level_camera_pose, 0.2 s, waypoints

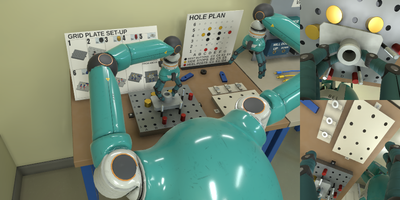R 430 599 932, 0 100 -1, 70 -1 -71, 126, tips 0 -74 146, 12 73 147, -12 73 147. L 97 702 857, 0 100 -1, 92 0 40, 35, tips 0 26 145, 12 -26 146, -12 -26 146. Base. Camera 787, 2 65 76, 100 -3 0
R608650483500600499570499429126t500500500i500500500m500500500 L524676464500600499592500540035t500500500i500500500m500500500 B500500500

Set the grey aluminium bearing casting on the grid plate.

Rt500499500i500501500m500501500 L524676465500600499592500540020t500478492i500517495m500517495
